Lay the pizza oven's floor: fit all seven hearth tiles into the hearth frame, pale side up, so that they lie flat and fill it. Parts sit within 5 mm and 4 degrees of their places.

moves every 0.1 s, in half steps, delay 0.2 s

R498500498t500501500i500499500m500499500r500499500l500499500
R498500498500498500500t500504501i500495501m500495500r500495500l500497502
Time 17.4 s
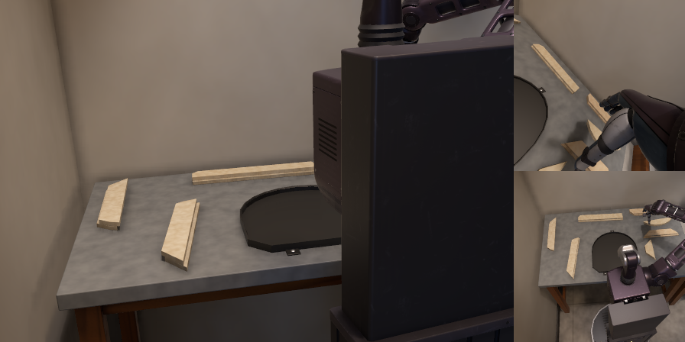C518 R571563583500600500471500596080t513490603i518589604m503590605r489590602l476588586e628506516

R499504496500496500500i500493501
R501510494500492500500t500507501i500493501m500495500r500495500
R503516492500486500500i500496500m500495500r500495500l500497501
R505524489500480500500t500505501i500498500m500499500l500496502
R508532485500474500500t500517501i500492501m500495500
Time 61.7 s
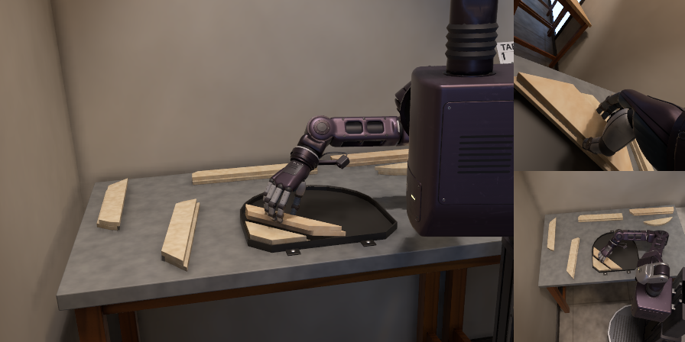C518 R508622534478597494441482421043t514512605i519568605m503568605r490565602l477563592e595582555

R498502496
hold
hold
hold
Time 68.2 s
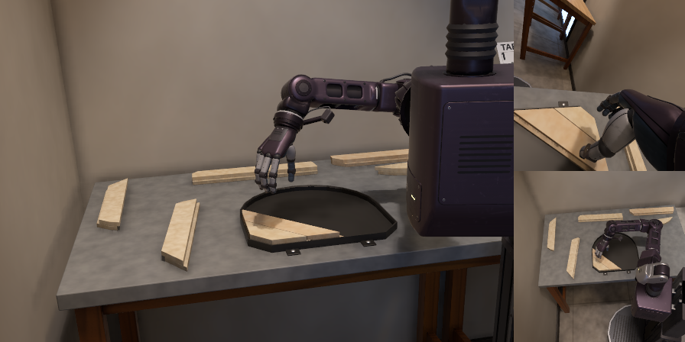C518 R506602533501600499438500421061t513502605i518576606m503577606r489577602l477575592e582566563

R481512496494514497500e490518497
R479514495492514497500e486520498
R473514493492516497500e484518498
R469518492489518495500e479522497
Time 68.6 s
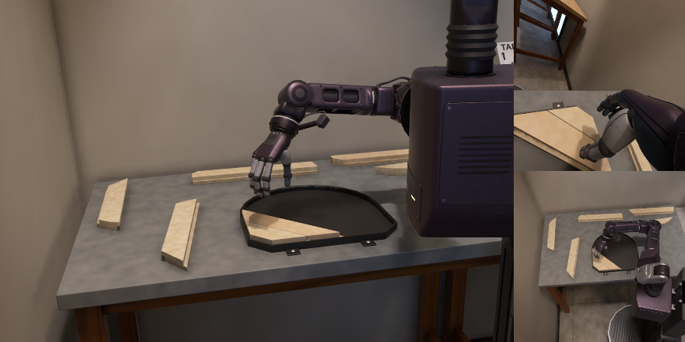C518 R502604533502600494432497427061t513502605i518576606m503577606r489577602l477575592e580569563

R465518490489520495500e475522497
R460520489489520495500e471522496
R458520487489520495500
R454518484489518495500
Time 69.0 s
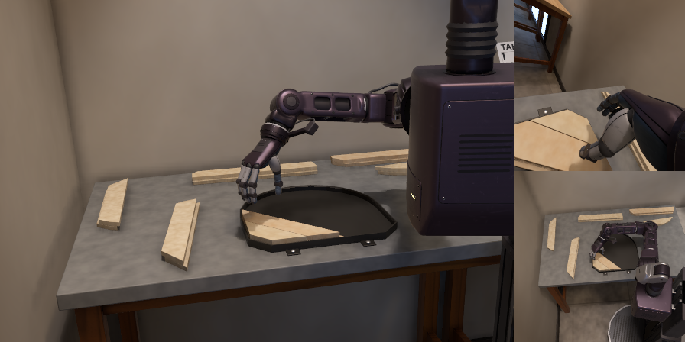C518 R496608531505599487423495436062t513502605i518576606m503577606r489577602l477575592e575573563

R451518482491520493500
R449516480493520493500e455514496
R447514480495518493500e453504498
R447512482497518494500e453494498
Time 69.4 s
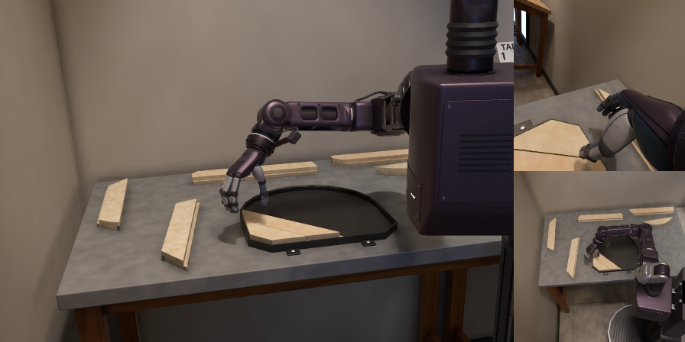C518 R486612528508597479415495448062t513502605i518576606m503577606r489577602l477575592e567576562

R445510483498518496500e453490498
R446508487499518496500e453486498
R446504491501518496500e451482498
R449500494503518496500e453476498
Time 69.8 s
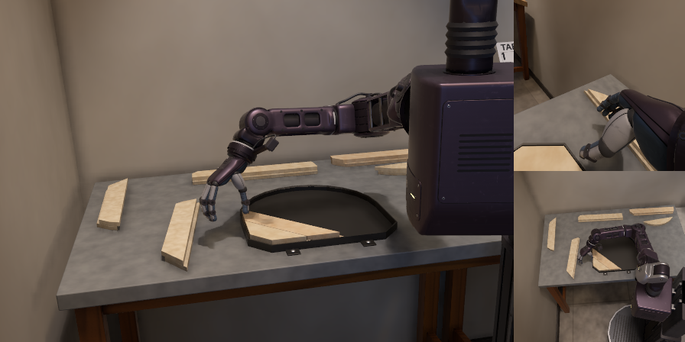C518 R474615524509597476408499460062t513502605i518576606m503577606r489577602l477575592e557575561

R452496500506518497500e457470497
R452492506508518499500e461466497
R455490510510518501500e463464497
R460488515510518501500e469464498
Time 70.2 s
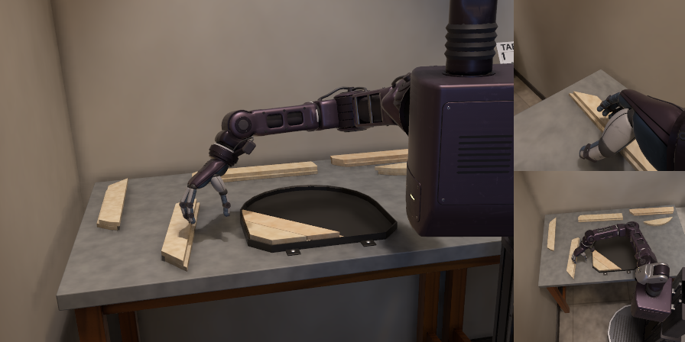C518 R464614525509597479404503472062t513502605i518576606m503577606r489577602l477575592e547569560

R462484521512518502500e473462497
R467482524512518502500e478462499
R471480528510516503500e482462498
R475480529510516503500e486466498
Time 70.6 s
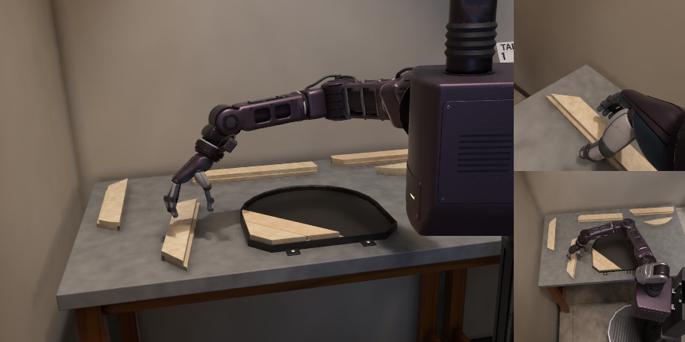C518 R457611529506599485402503482062t513502605i518576606m503577606r489577602l477575592e541562560

R477478529511514505500e490466497
R481480527511514505500
R485480526509512505500e494474499
R489484522506510503500
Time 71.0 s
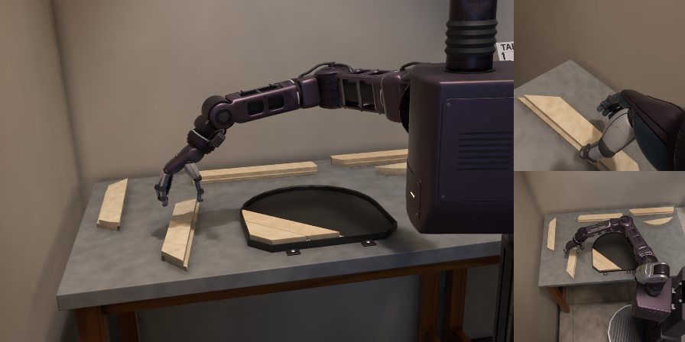C518 R452607536502600491400502493062t513502605i518576606m503577606r489577602l477575592e539556559

R492486517504506503500e496480501
R497492510504504501500
R499492504
hold
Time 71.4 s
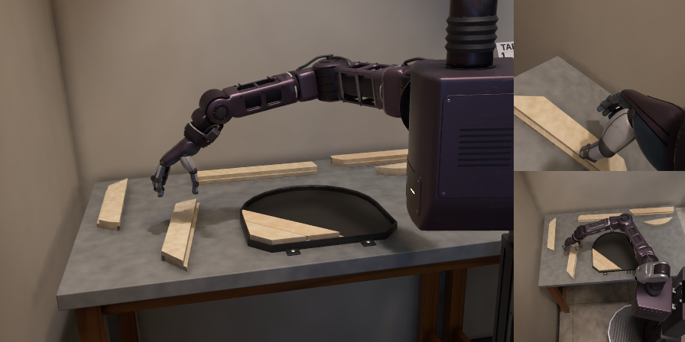C518 R450605540500600495400500498062t513502605i518576606m503577606r489577602l477575592e538552559

hold
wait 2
R502504498
R502512498
R500526500
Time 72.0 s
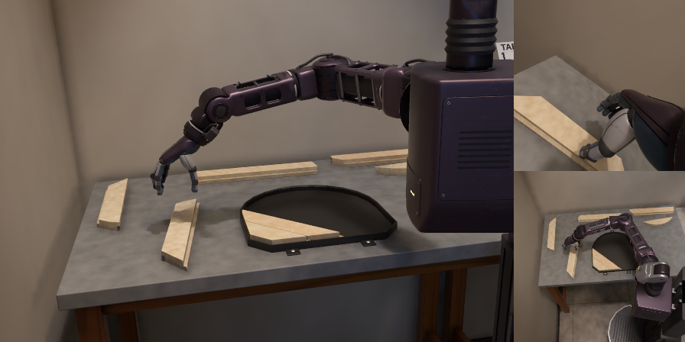C518 R449605540500600495400500498062t513502605i518576606m503577606r489577602l477575592e538552559

R500536500
R500546500
R500550498500502500500
R500550498
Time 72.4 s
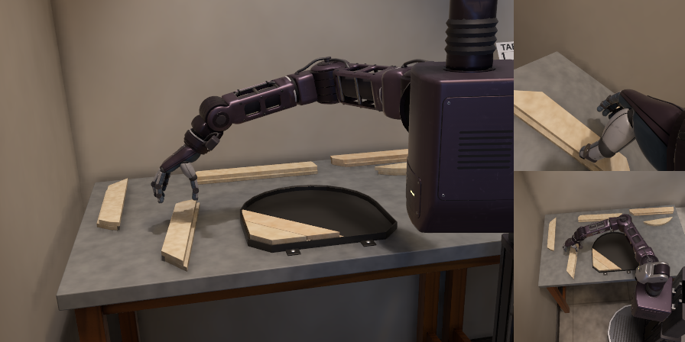C518 R449613540500600495400500498062t513502605i518576606m503577606r489577602l477575592e537554558

R500544498
R500536500
R500526500
R502520498
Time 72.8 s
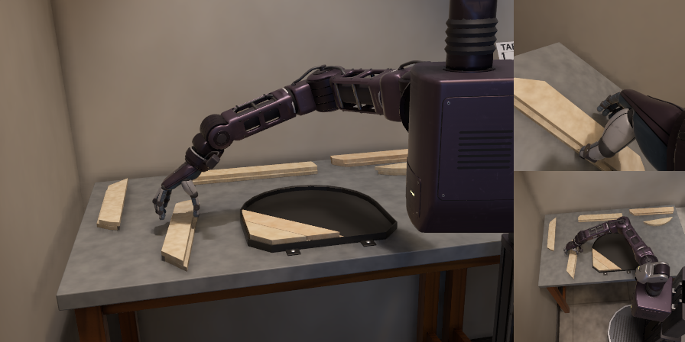C518 R449622541500600495400500499062t513502605i518576606m503577606r489577602l477575592e535558557

R499516496
R499514496
R502510498
R502506498
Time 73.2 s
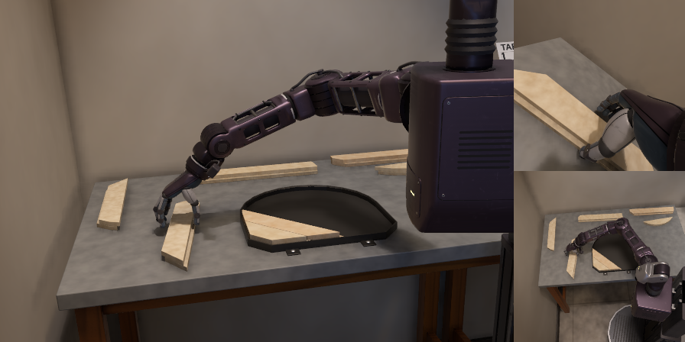C518 R449625540500600495400500499062t513502605i518576606m503577606r489577602l477575592e535560557

R502504498
hold
hold
hold
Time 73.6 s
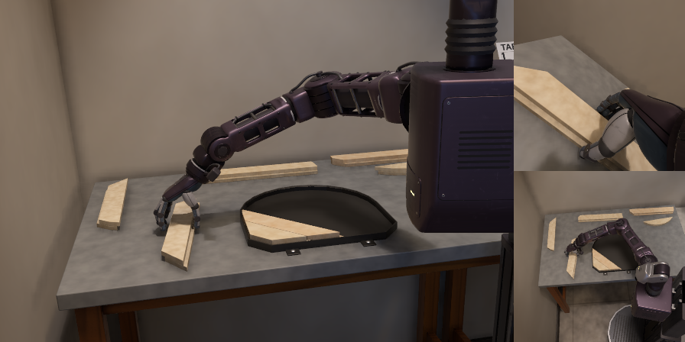C518 R449626540500600495400500499062t513502605i518576606m503577606r489577602l477575592e534560556

Rt500505500i500496500m500495500r500495500l500496500
Rl500496500
Ri500496500r500495500l499497500
Rt500504500i500496500m500495500r500495500l499501499
Rt500504500i500496500m500495500r500495500l499502498
Rt500504500i500496500m500495500r500495500l499503498
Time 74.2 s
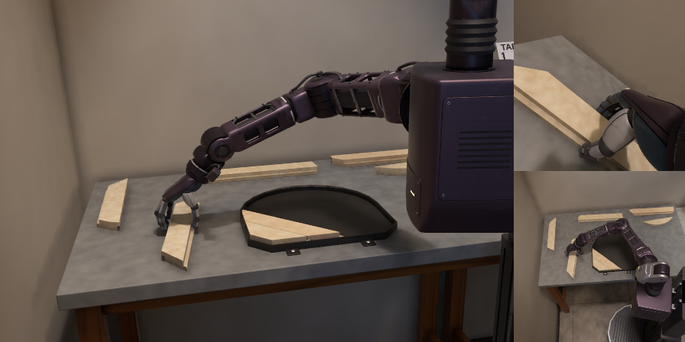C518 R449626540500600495400500499053t513507605i518572606m503572606r489572602l478568593e534560556

Rt500504500i500495500r501500500l500506498
Rt500499500m500500499
Rt500508499m500497499r500499500l500499500
Rt501522496i499490498m500493498r500497500l500498501
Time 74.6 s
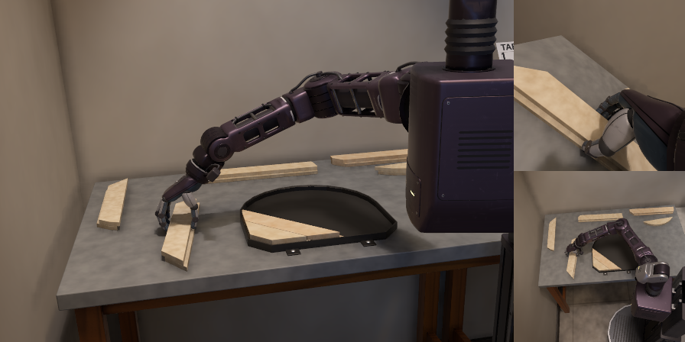C518 R449626540500600495400500499047t513509605i518568606m503569606r490569602l477573592e534560556

Rt503535491i499483497m500489498r500496500l500497501
Rt503537489i499481496m500489498r500495499
Rt503537488i500479496m500487497l500499500
Rr500494499
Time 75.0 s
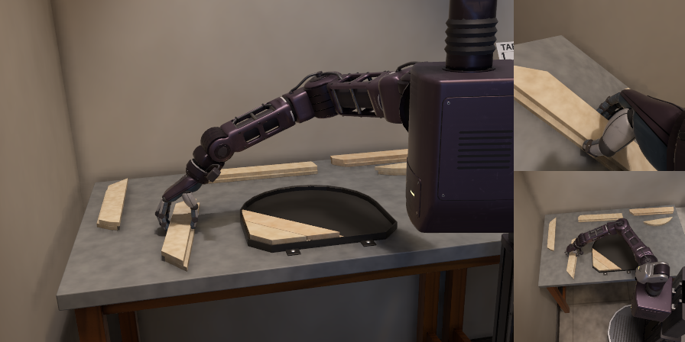C518 R449626540500600495400500499044t513512604i517568605m503568605r490569602l477571592e534560556

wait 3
R500496498
R502492498
R502486498
R502476498
R502466498
R504458498
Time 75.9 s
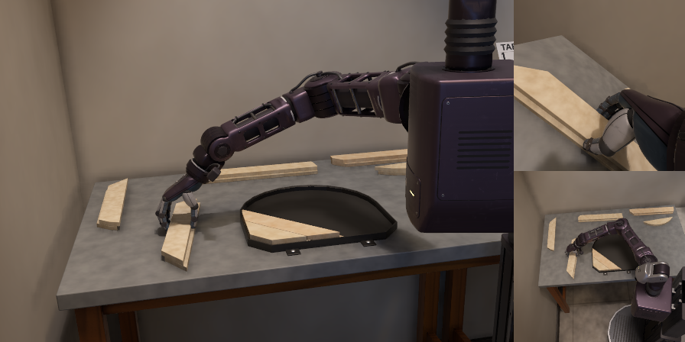C518 R449625541500600495400500499043t513512605i518568605m503568605r490568602l477571592e535560557

R506450499
R512450498500496500500e513476508
R520454497500492500500
R534462498498486502500
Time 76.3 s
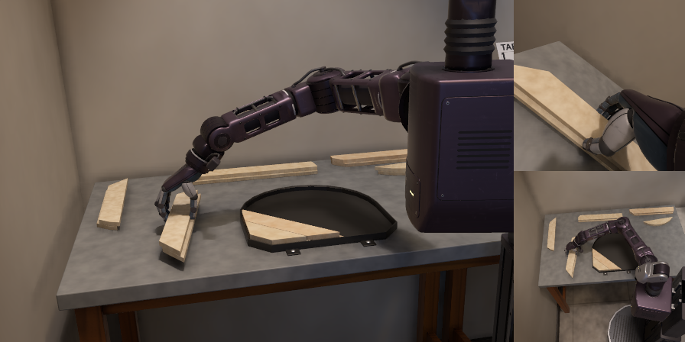C518 R449618541500600495400500499043t514512605i518568605m503568605r490568602l477571592e537556558

R546470500498482502500
R561478502497478504500
R573486501497472504500
R581492502497470504500
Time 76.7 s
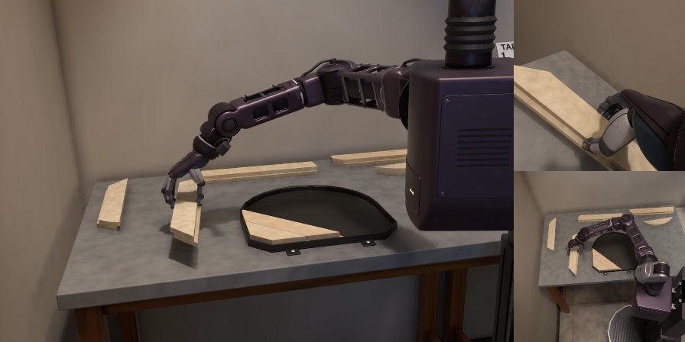C518 R456612541499600494401499489043t514512605i518568605m503568605r489568602l477571592e546554562

R585494503497468504500
R585494503495466505500t501537487m501487497
R587494501495466505500
R589494501497466504500
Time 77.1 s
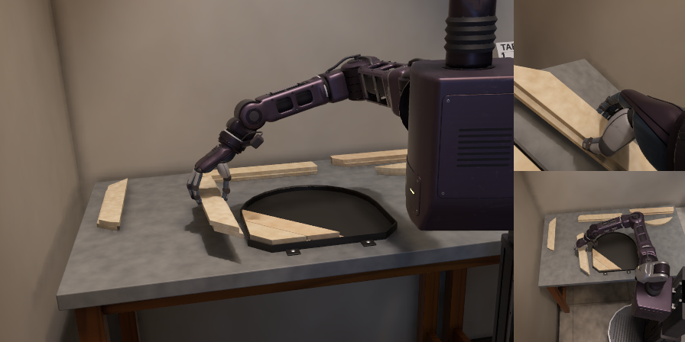C518 R472611542497600491405494469043t514512605i518568605m503568605r489568602l477571592e561553565

R589492501497466506500
R587494501497466506500e568494497
R585496499497468506500
R585498501497468504500
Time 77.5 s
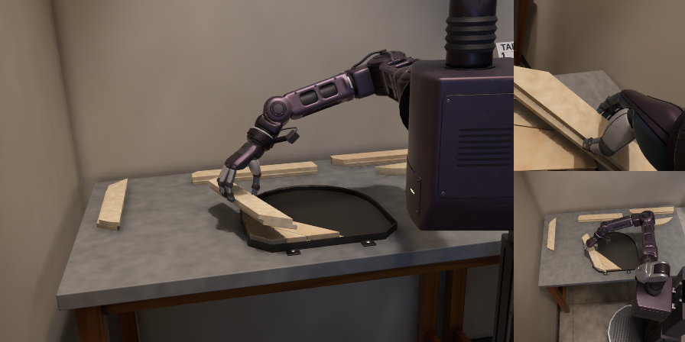C518 R491611543495599487417489445043t513512605i518568605m503568605r490568602l477571592e575551566

R581494502497468506500
R575500503497470506500e547498490
R564504500497474504500
R552510499498478502500
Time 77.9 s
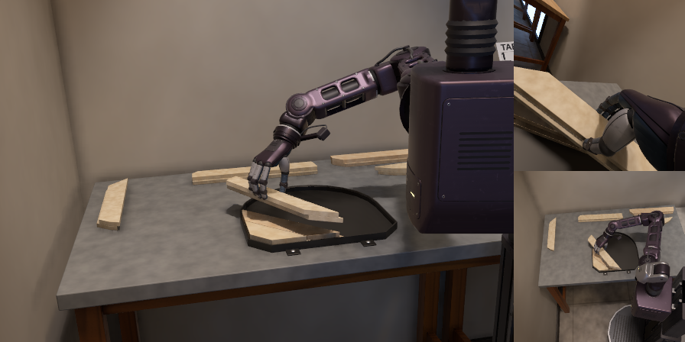C518 R506610543493599485430484431043t513512605i518568605m503568605r490568602l477571592e587550564

R538512499498484502500
R524516499498490500500
R512518498
R504516498
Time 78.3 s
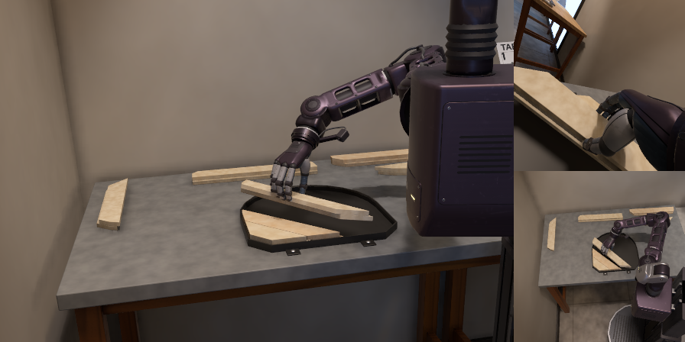C518 R515613543492598482440481422043t513512605i518568605m503568605r490568602l477571592e591550563

R500514498502500500500t501537487
R498508498
R500502498
R500498498
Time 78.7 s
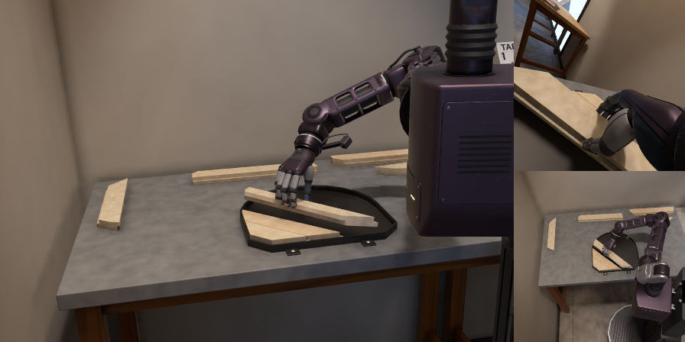C518 R516617543493598482441481421043t513512605i518568605m503568605r490568602l477571592e589550563

hold
hold
hold
R500496498
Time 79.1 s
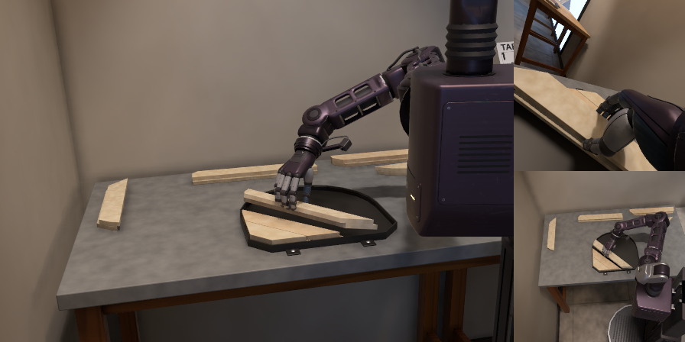C518 R516618543493598482441481421043t513512605i518567605m503568605r490568602l477571592e589550563

R500498500500498498500
R500502500498498498500
R500504500498498496500
R498504498498496496500
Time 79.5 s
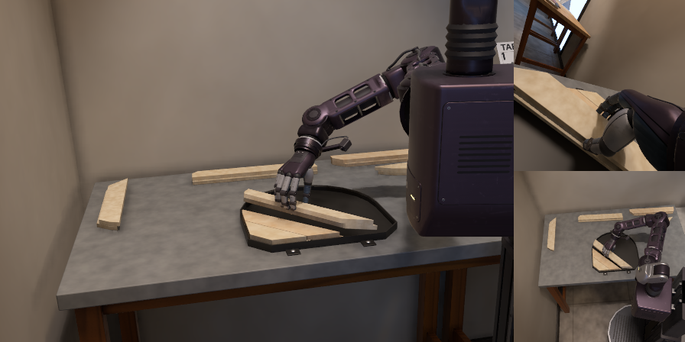C518 R516618544494598482442482421043t513512605i518567605m503568605r490568602l477571592e588551564

R498504498498496496500
R498504498
R500506498
R500506498
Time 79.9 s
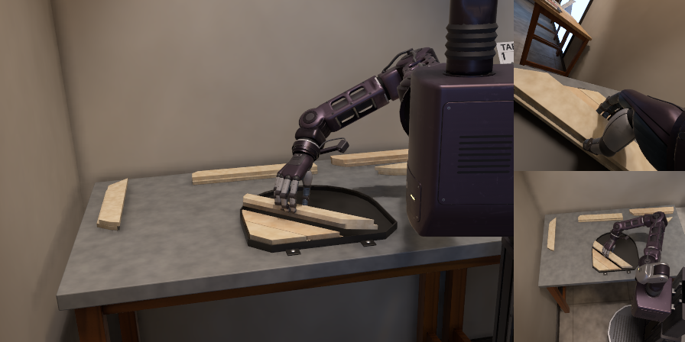C518 R516620544496598479443481420043t512512605i518567605m503568605r490568602l477571592e586551564

R500506498
R500504498
R502502498
R502500498
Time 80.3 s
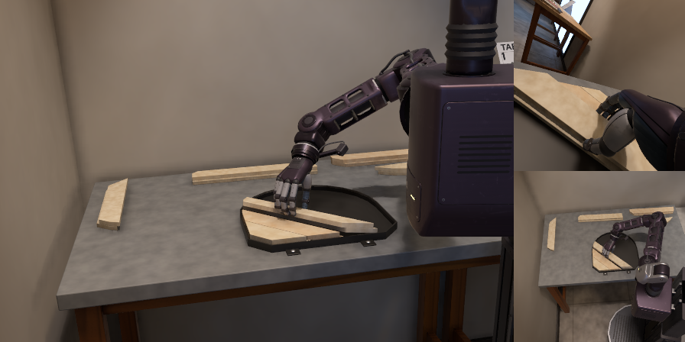C518 R515622544496598479443481420043t512512605i518567605m503568605r490568602l477571592e585552564

R502500498
hold
R502500498
hold
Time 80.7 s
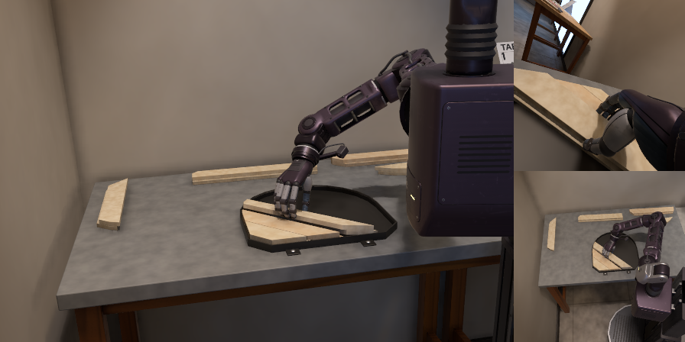C518 R516623544496598479443481420043t512512605i518567605m503568605r490568602l477571592e585552564

R500498498
hold
hold
R500500498t500520496i499489498m500494499r501497500
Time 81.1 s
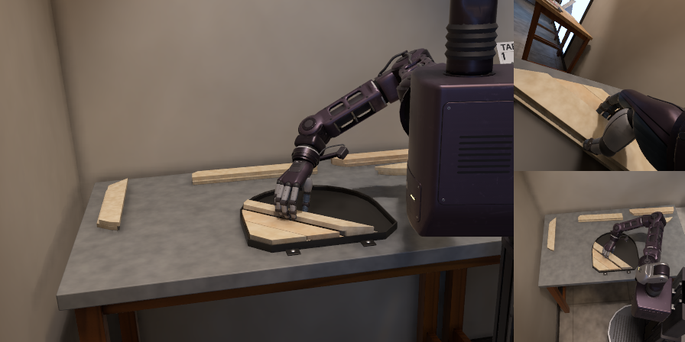C518 R516624544496598480443481420043t512512604i518567605m503568605r490568602l477571592e584552564

Rt500499500i500499500m500499500r500499500
R500500498t500498500i500502500m500502500r500502500l500501500
Rt500496500i500504500m500504500r500504500l500502500
Rt500491499i500508500m500509500r500508500l500506499
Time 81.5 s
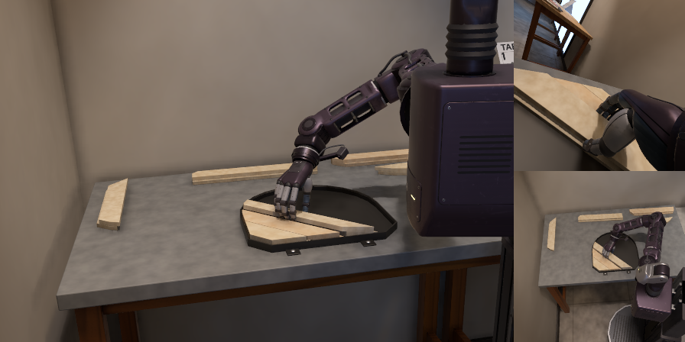C518 R516624544496598480443481420047t512509604i518569605m503569605r490569602l477572592e584552564

Rt500494500i500504500m500508500r500504500l500504499
Rt500497500m500508500r500501500l500501500
Rt500501500
Rt500502500i500499500m500497500
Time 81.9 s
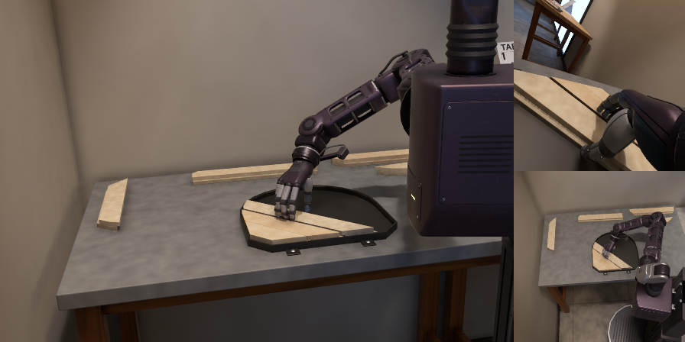C518 R516624544496598480443481420060t512503604i518574605m503577605r490574602l477576591e584552564

hold
hold
hold
Rm500498500
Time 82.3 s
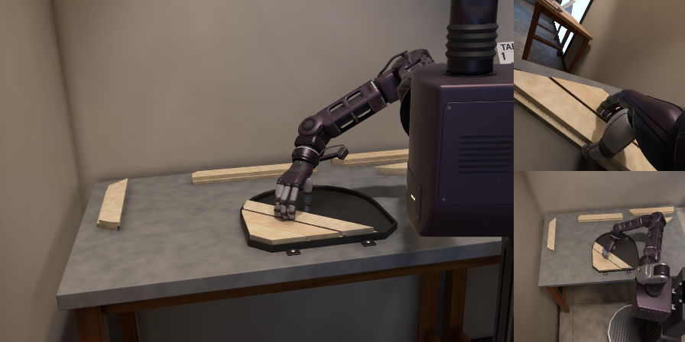C518 R516624544496598480443481420056t512505604i518573605m503574605r490574602l477575592e584552564

Rt500501500
R499498496m501498500
hold
R497496494
R497496494m500501500
R495498493
R495500493
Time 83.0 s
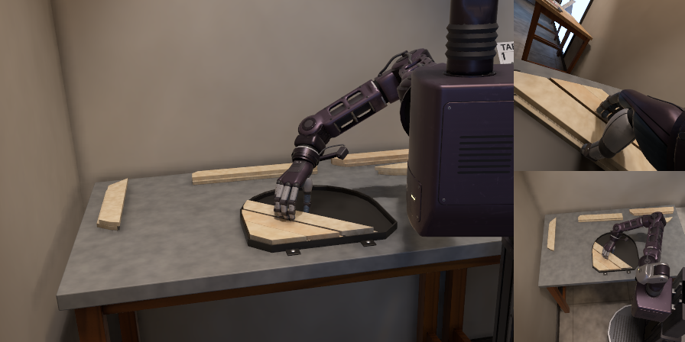C518 R515623543496598480443481420055t512505604i518573605m504573605r490574602l477575592e584552564

hold
R497500494
R497498494t501501500
R495498495
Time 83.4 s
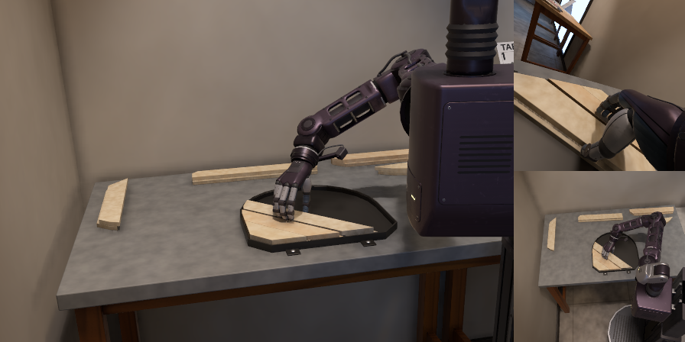C518 R515624542496598480443481420057t512504604i518573605m504573605r490574602l477575592e584552565

R495498495t501503501
R495500493
R495500493t500505501
Rt500507501
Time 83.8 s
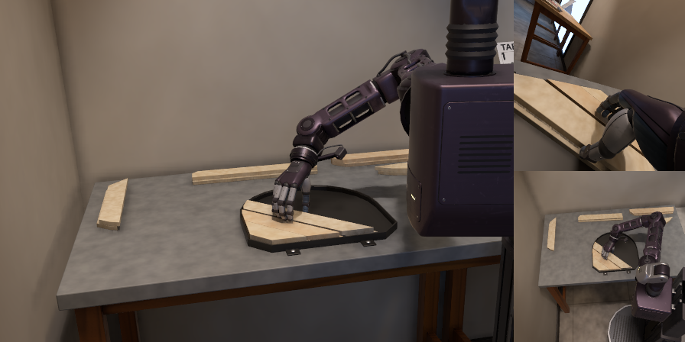C518 R514623542496598480443481420059t513501604i518573605m504573605r490574602l477575592e584552565

R497500494t500507500
hold
Rt500506500
Rt500506500
R498498496
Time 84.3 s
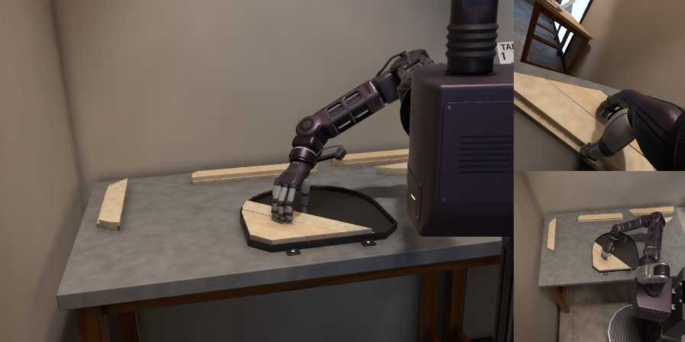C518 R514624541496598480443481420056t513505605i518573605m504573605r490574602l477575592e583552565

hold
Rt500502500i500503500m500503500r500503500l500503499
R498498498t500501500
R500492500t500501500i500503500
R500486502t500501500
R502478504502502500500t500499500
R502472502504502498500t500498500
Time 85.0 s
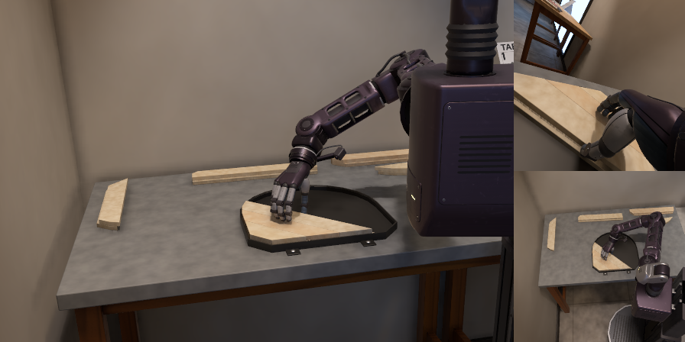C518 R514622542496598480443481420059t513505605i518576605m504576605r490577602l477578591e584552564

R502464500510506497500t500497500
R500458498515512494500
R499456496519516494500
R499460496522516495500
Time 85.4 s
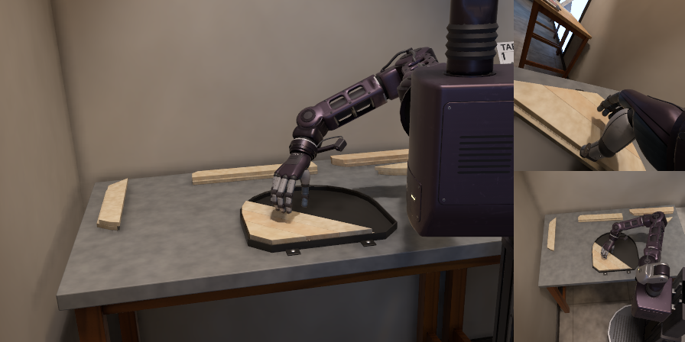C518 R514616542498599486439487422061t513502605i518577605m504576605r490577602l477578591e588550564

R499468496520514497500
R500478498514510498500
R498488498508506497500
hold
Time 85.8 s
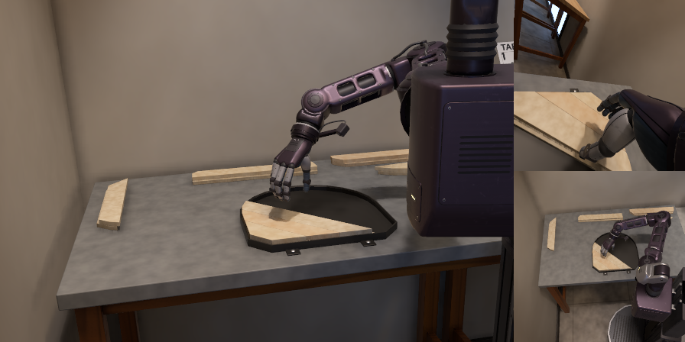C518 R514609542499600498432498427062t513502605i518577605m504576605r490577602l477578591e592547562

hold
hold
R500498498 B504500497
B516500486
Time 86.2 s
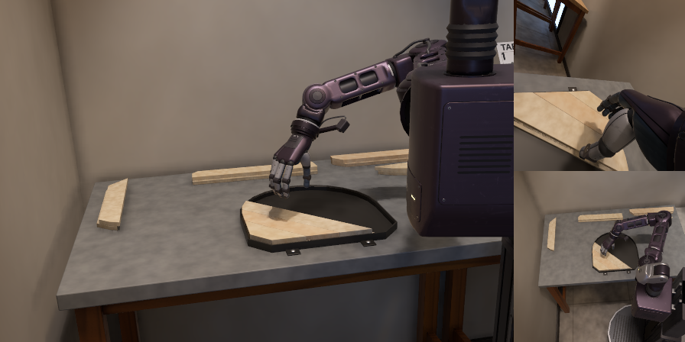C518 R514609543500600500431500428062t513502605i518577605m504576605r490577602l477578591e592547562

R498500498 B531500473
B540499465
B537499468
B524500479
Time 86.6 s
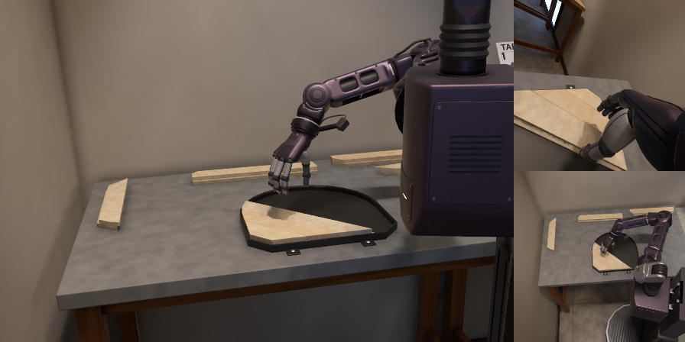C518 R512608547500600500427500432062t513502605i518577605m504576605r490577602l477578591e589547563

R508496497500500502500
hold
hold
hold
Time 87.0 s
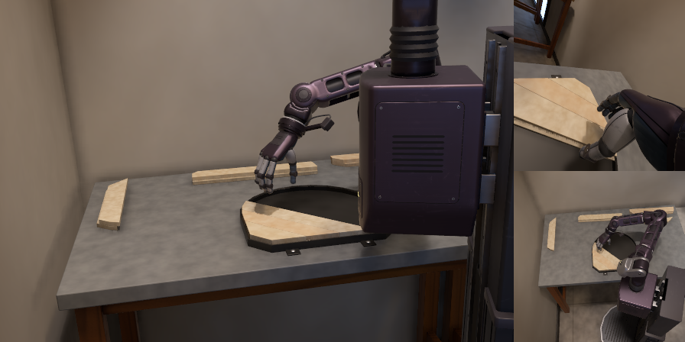C518 R508608551500600500424500435062t513502605i518577605m504576605r490577602l477578591e588546563

hold
hold
hold
hold
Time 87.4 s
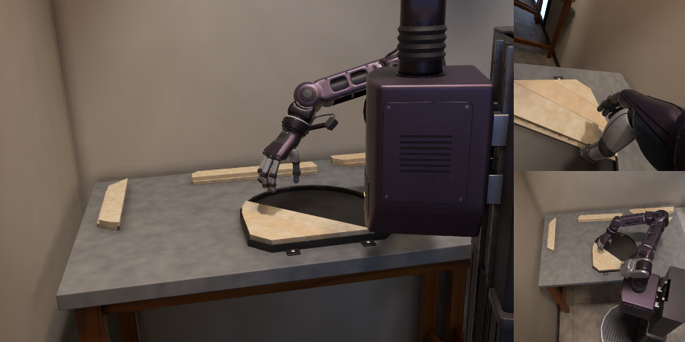C518 R508609551500600500424500435062t513502605i518577605m504576605r490577602l477578591e588547563

R498500500500502500500
R497500506500506500500
R496500513500512500500
R497498521500518500500
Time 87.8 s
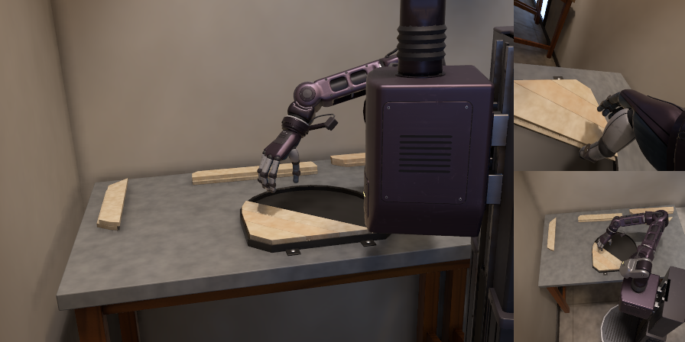C518 R508608552500600500423500436062t513502605i518577605m504576605r490577602l477578591e588547563

R494498529500524500500
R493498537500528500500
R491500543500534502500
R490498550500536502500
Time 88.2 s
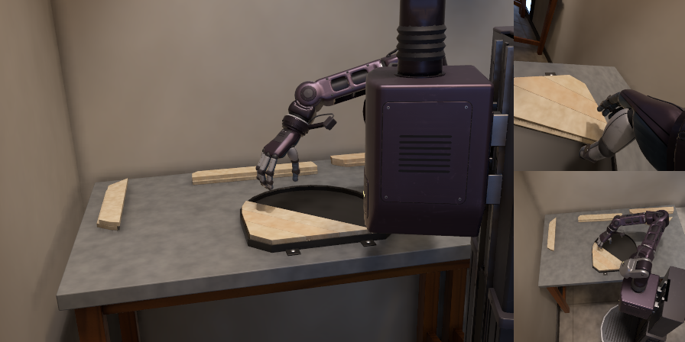C518 R507608557500600500415500447062t513502605i518577605m504576605r490577602l477578591e588546563

R490498550500538502500
R488500550500538500500
R488502548500538500500
R488502548500538500500
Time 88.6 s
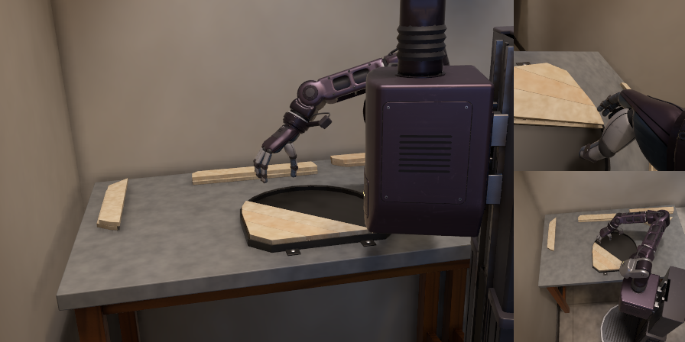C518 R505608567499600499405498470062t513502605i518577605m504576605r490577602l477578591e589545562

R488500548502538502500
R488498546502538502500
R488498548500538502500
R490498548500538500500
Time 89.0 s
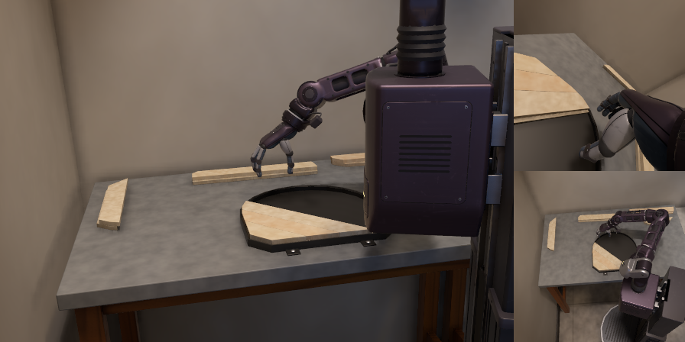C518 R503609577498600500400498496062t513502605i518577605m504576605r490577602l477578591e587544563

R490500550500538500500
R488500548500538502500
R488500550500538502500
R488500550500538500500
